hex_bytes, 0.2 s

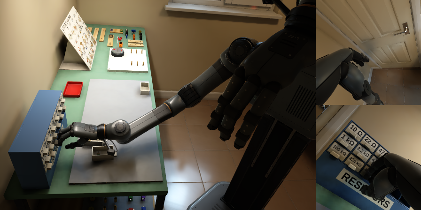R -283 727 656, -73 68 -8, -68 -73 -7, 15, tips 16 31 124, 25 62 124, 6 61 124, -13 41 66. L 161 231 302, 0 100 0, 75 0 66, 96, tips 17 13 122, 29 -106 123, 6 -107 125, -18 -107 121. Camera 812, 6 61 79, 99 -11 0

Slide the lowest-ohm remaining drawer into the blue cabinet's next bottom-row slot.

8057A67AB8177F0811C728047DB8077FA82C80680083380D800800800800800800800800800000800800800800800800800800800800800800
